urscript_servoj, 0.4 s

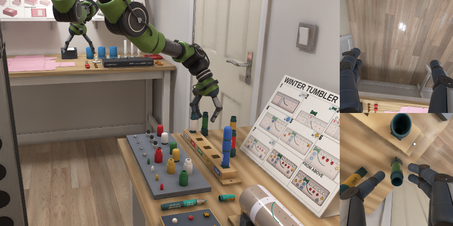R joints -26 33 38 -42 -69 -84, 615 -41 61, 0 0 -100, -57 82 0, 43, tips 0 -31 145, 12 30 146, -12 30 146. L joints 65 31 64 -38 -110 -74, 253 741 198, 0 0 -100, -100 0 0, 126, tips 0 75 145, 12 -74 147, -12 -74 147. Torso joints 802. Base. Camera 22 -1178 519, 34 88 -33, 93 -36 2
servoj([-0.4459, 0.5691, 0.6698, -0.7402, -1.2102, -1.4737]) # right
rq_move(168) # right
set_thumb([0.000, -0.031, 0.145]) # right
set_index([0.012, 0.030, 0.146]) # right
set_middle([-0.012, 0.030, 0.146]) # right
servoj([1.1346, 0.5469, 1.1222, -0.6694, -1.9237, -1.2909]) # left
rq_move(0) # left
set_thumb([0.000, 0.075, 0.145]) # left
set_index([0.012, -0.074, 0.147]) # left
set_middle([-0.012, -0.074, 0.147]) # left
set_torso([0.802])
set_base([0.000, 0.000, 0.0000])

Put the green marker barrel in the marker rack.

rq_move(217) # right
set_thumb([0.000, -0.018, 0.145]) # right
set_index([0.012, 0.018, 0.146]) # right
set_middle([-0.012, 0.018, 0.146]) # right
